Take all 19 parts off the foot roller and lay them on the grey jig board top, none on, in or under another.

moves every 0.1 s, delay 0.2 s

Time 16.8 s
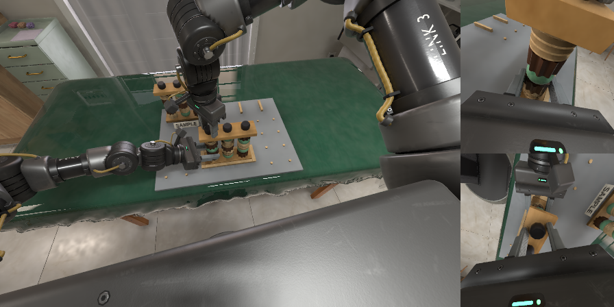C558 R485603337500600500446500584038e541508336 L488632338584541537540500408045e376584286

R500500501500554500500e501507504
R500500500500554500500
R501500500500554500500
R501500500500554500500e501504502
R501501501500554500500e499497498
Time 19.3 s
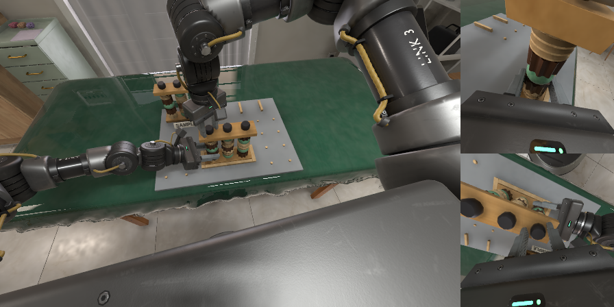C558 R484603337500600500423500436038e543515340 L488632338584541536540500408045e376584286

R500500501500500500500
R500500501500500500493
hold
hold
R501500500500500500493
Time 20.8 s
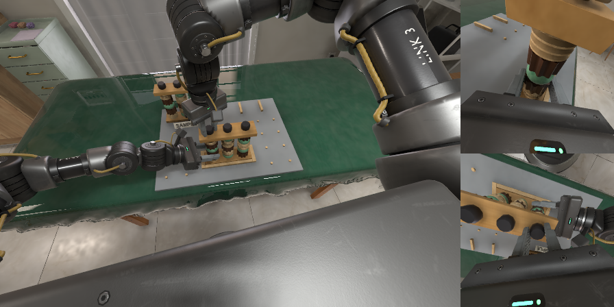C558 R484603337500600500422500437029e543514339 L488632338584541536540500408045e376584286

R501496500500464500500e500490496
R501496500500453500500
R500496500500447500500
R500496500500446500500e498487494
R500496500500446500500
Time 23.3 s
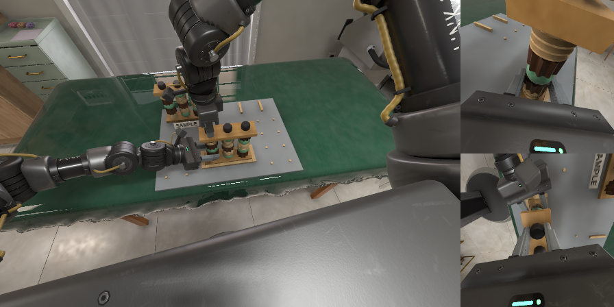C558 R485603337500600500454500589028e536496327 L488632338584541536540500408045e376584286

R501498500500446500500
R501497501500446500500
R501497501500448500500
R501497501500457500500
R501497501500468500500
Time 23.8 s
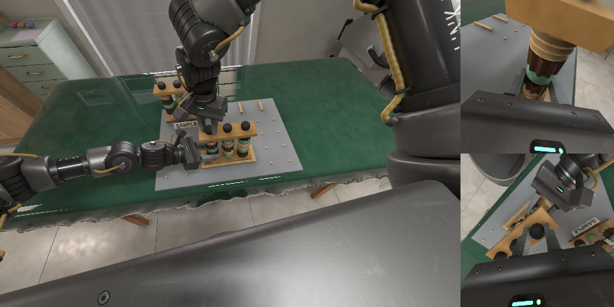C558 R484603337500600500401500515028e535494326 L488633338584541536540500408045e376584286

R501497501500483500500
hold
hold
hold
hold
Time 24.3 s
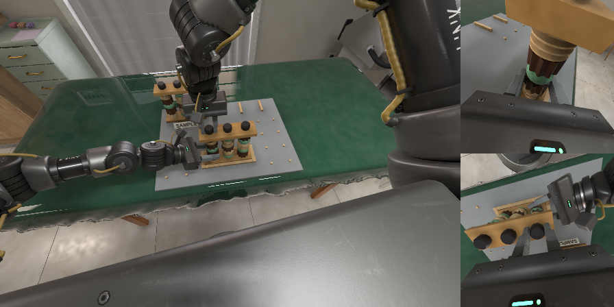C558 R484603337500600500401500485028e534493324 L488633338584541536540500408045e376584286

hold
hold
hold
hold
R501499500
R500500500501500500515
R500501500500500500510
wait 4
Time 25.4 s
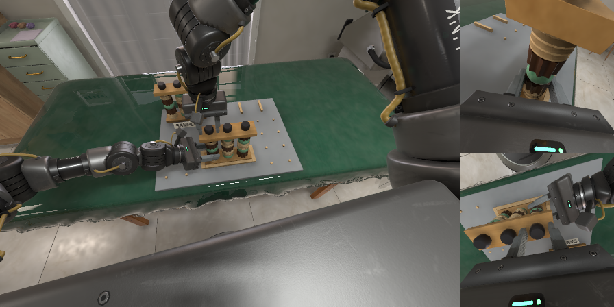C558 R484603337500600500401500485038e534493325 L488633338584541536540500408045e376584286

R501500500500502500500
R501500500500511500500
R500500501500522500500
R500500501500536500500
R500500501500548500500
R501500500500553500500
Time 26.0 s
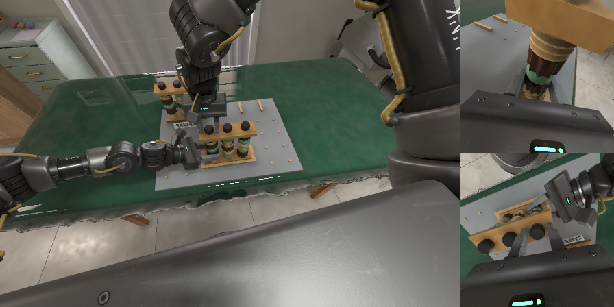C558 R484603337500600500400500500038e534494325 L488633338584541536540500408045e376584286

R500501500500554500500
R501501500500553500500e504507506
R501500501500553500500
R500500501500554500500
R500500501500554500500
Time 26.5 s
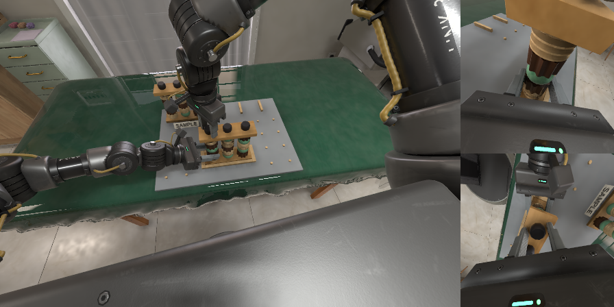C558 R485603337500600500446500584038e538499330 L488633338584541536540500408045e376584286

R500500501500553500500
R500500500500553500500e502507505
R500500500500553500500
R500500500500553500500
R500500500500553500500
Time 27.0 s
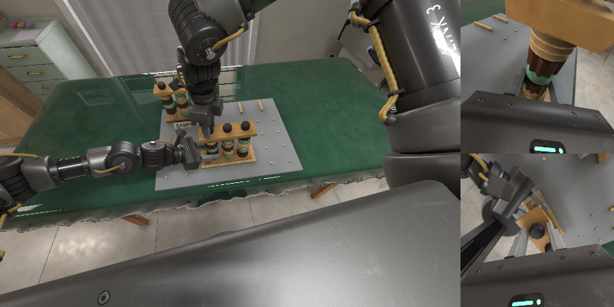C558 R485603337500600500539500592038e540504334 L488633338584541536540500408045e376584286

R500500501500554500500
R500500501500554500500e501508504
R500500500500554500500
R500501500500553500500
R500501500500554500500
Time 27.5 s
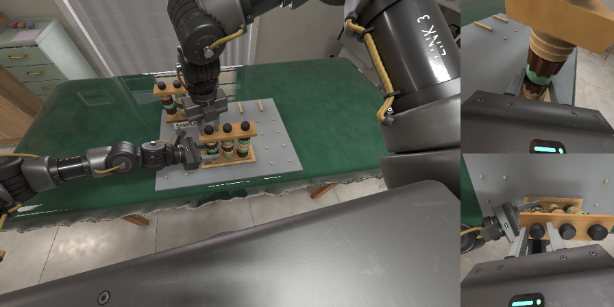C558 R484603337500600500595500531038e541508336 L488633338584541536540500408045e376584286

R500500501499553500500e501508504
R500500500499554500500
R500500500500554500500
R500501500500554500500e499500500
R500501500500553500500
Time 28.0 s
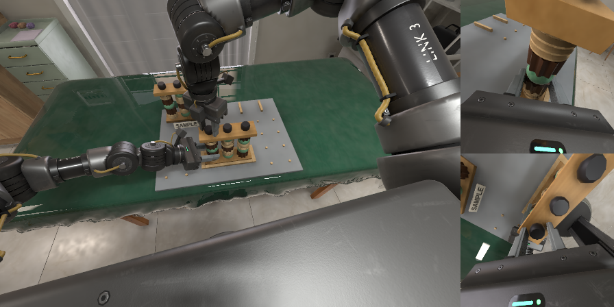C558 R484603337500600500574500432038e543514339 L488633338584541536540500408045e376584286

R501500500500553500500e500501500
R501500500500553500500e500497498
R500499501500553500500e499496498
R500499500499554500500
R500500501499553500500
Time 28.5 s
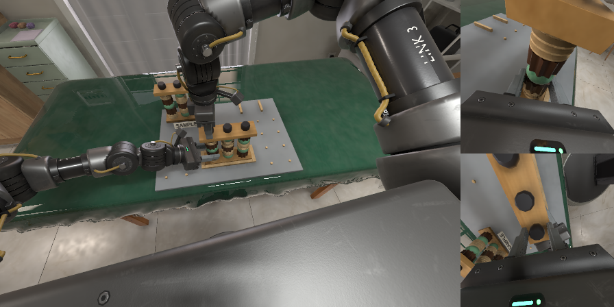C558 R484603337500600500497500400038e543513339 L488633338584541536540500408045e376584286

R500501501500543500500e501506502
R500501501500532500500
R500500500500517500500
hold
hold
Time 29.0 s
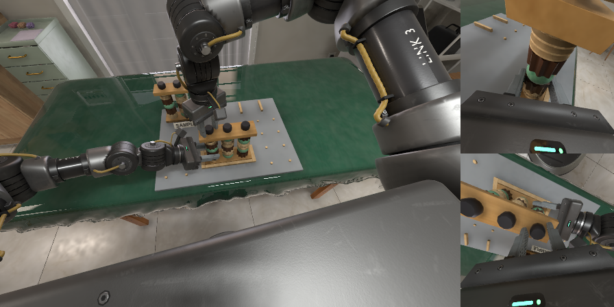C558 R484603337500600500423500436038e543515340 L488632338584541536540500408045e376584286

R500500500500500500493
hold
hold
R501501500500499500493
hold
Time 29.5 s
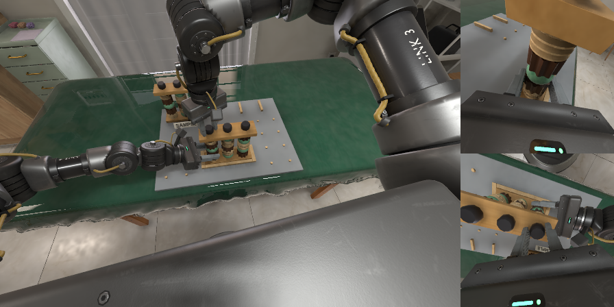C558 R484603337500600500421500438031e543515340 L488632338584541536540500408045e376584286

hold
hold
R500501500500500500493
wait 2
R500498500e500495498
R501495500500499500500e500489496
R501495500500490500500e499485494
R501495500500478500500
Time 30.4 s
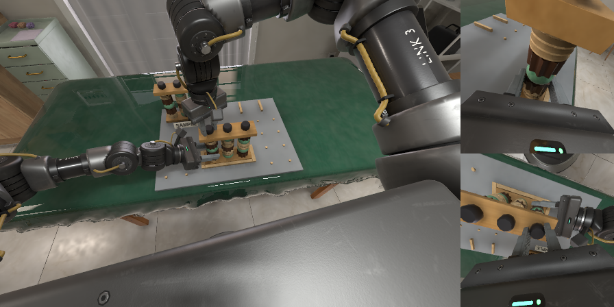C558 R484603337500600500422500437029e543515339 L488632338584541536540500408045e376584286

R501495500500463500500
R500495501500452500500e498487494
R500495501500447500500
R500495500500446500500
R500495500500446500500
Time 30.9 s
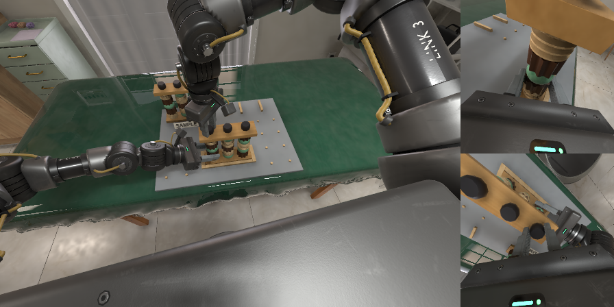C558 R484603337500600499468499405029e542509337 L488633338584541536540500408045e376584286

R500495500500447500500
R501495500500446500500
R501495500500446500500
R501496499500446500500
R501496499500447500500e497487492
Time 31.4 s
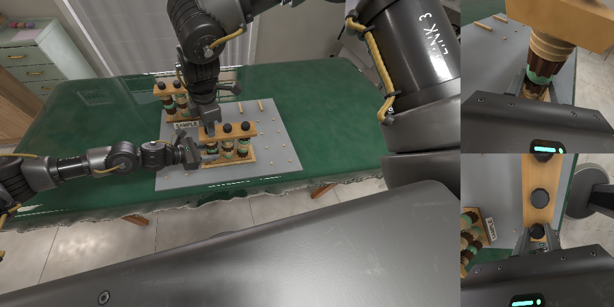C558 R484603337500600499551499414029e541506335 L488633338584541536540500408045e376584286

R501496499500446500500
R501496499500447500500
R501496499500446500500
R501496499500447500500e496487491
R501496499500446500500
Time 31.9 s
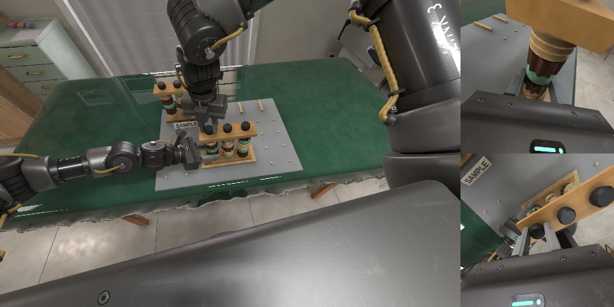C558 R485603337500600500600500503029e539501331 L488633338584541536540500408045e376584286

R501496499500446500500
R501497500500447500500e496489490
R501497500500446500500
R501497499500446500500
R501497500500446500500
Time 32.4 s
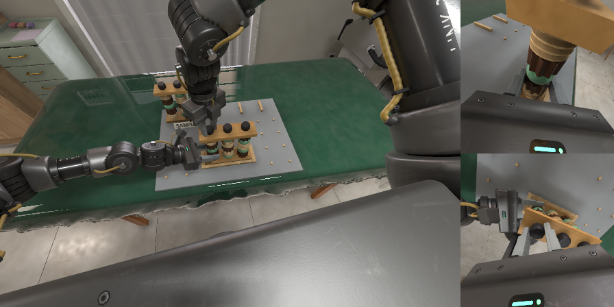C558 R484603337500600500563500578029e537497328 L488633338584541536540500408045e376584286

R501497500500446500500e501499500
R501497500500447500500
R501497500500446500500e503500501
R501497500500447500500e502499500
R501496500500446500500
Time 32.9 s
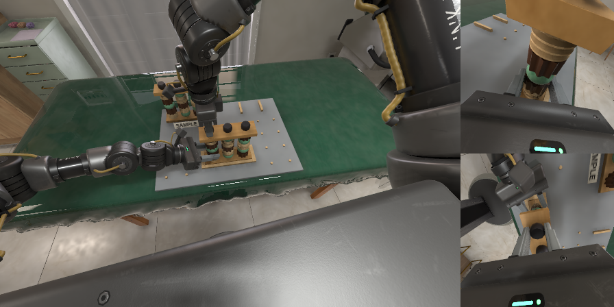C558 R484602337500600500472500596029e536495326 L488633338584541536540500408045e376584286

R501496500500446500500e501498500
R501496500501446500500
R501497500500448500500
R501497500500457500500
R501497500500469500500
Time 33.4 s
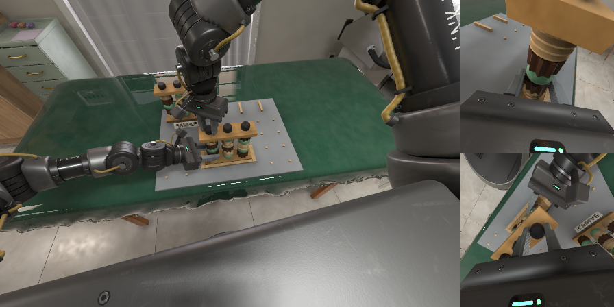C558 R484603337499600500403499523029e535495326 L488633338584541536540500408045e376584286

R501497500500482500500
hold
hold
hold
R501499500
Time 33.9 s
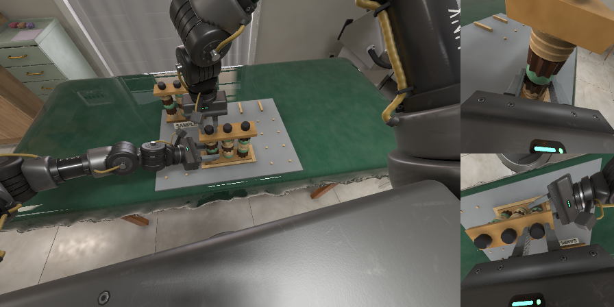C558 R484603337500600500401499485029e535493325 L488633338584541536540500408045e376584286

R501501500500500500515
R501502500500500500509
hold
hold
R500501500500502500500
R500500500500511500500
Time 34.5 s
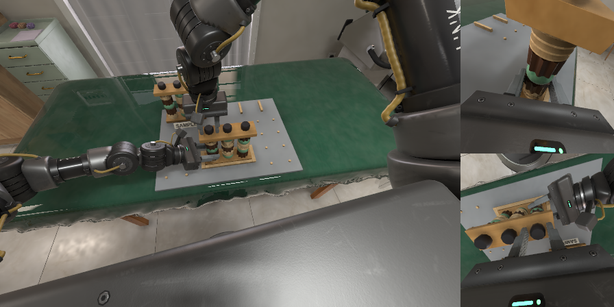C558 R484603337500600500401500485038e534494325 L488633338584541536540500408045e376584286

R500500501500522500500
R500500501500536500500
R501501501500547500500
R501500500500553500500
R501500500500554500500
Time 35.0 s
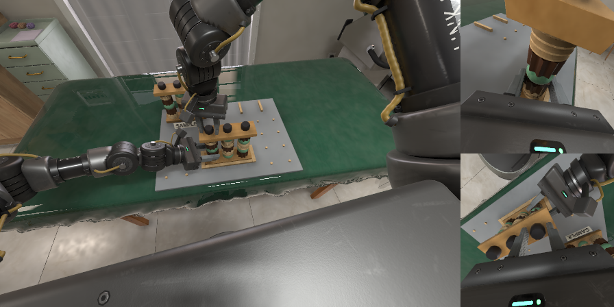C558 R485603337500600500405500532038e536496328 L488633338584541536540500408045e376584286

R500500500500554500500e504507505
R499500501500554500500
R500500501500553500500
R500500500500553500500
R500500500500554500500
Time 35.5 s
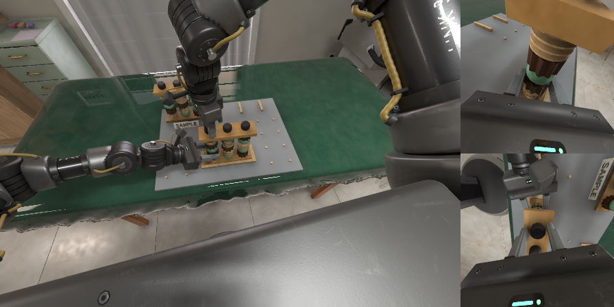C558 R485603337500600500464500593038e538499330 L488632339584541536540500408045e376584286

R500500500500554500500e503508506
R501500501500554500500
R501500500500553500500
R500501501500553500500
R499501500500553500500e501508504
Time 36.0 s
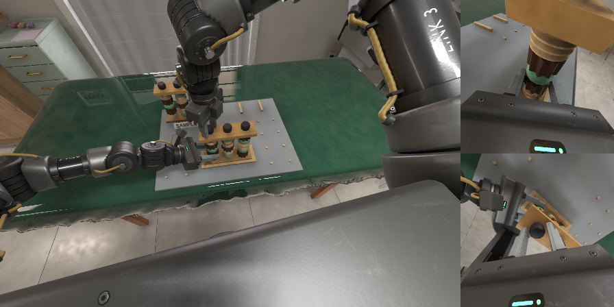C558 R485603337500600500563500578038e541506335 L488633338584541536540500408045e376584286

R499500500500554500500
R500500500500554500500
R500500500500553500500
R500500501500554500500
R500500501500553500500e501507504
